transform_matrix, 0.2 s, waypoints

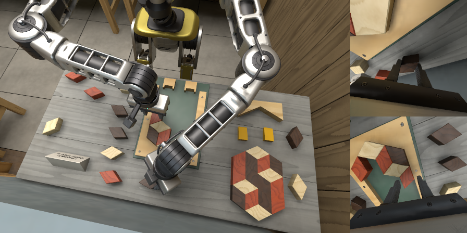R 418 52 75, -1 0 -100, -10 -100 0, 44. L 624 93 33, 27 -30 -91, 74 67 0, 37. Base. Camera 621 176 641, -34 -8 -94, -17 98 -2
right matrix: 0.995 -0.097 -0.007 0.418 -0.097 -0.995 -0.003 0.052 -0.007 0.003 -1.000 0.075; gripper: 0.044
left matrix: -0.611 0.742 0.274 0.624 0.677 0.670 -0.304 0.093 -0.410 0.000 -0.912 0.033; gripper: 0.037
base: 0.000 0.000 0.000

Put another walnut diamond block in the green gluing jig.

right matrix: 0.776 -0.624 -0.091 0.477 -0.620 -0.781 0.075 0.022 -0.118 -0.002 -0.993 0.088
left matrix: -0.621 0.733 0.278 0.624 0.670 0.681 -0.297 0.093 -0.407 0.001 -0.914 0.034; gripper: 0.027
